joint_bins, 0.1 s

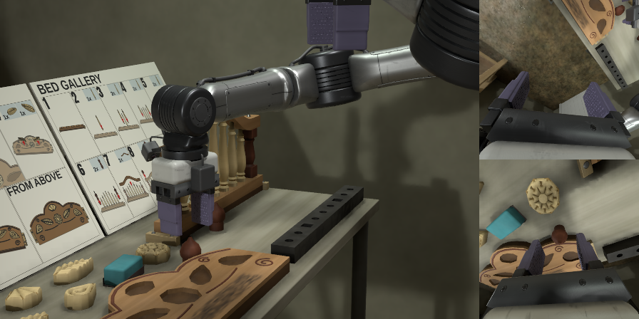R joints 73 43 -78 81 78 -88 89, 602 -301 74, 0 0 -100, -79 -61 0, 56. L joints 96 2 -65 89 96 -115 90, 442 -77 364, 0 0 -100, 0 -100 0, 94. Torso joints 340. Base. Camera 729 793 419, -18 -96 -22, -98 19 -1

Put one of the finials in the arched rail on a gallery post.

126 128 128 127 127 130 128 152 128 128 128 128 128 128 128 255 128 128 128 128
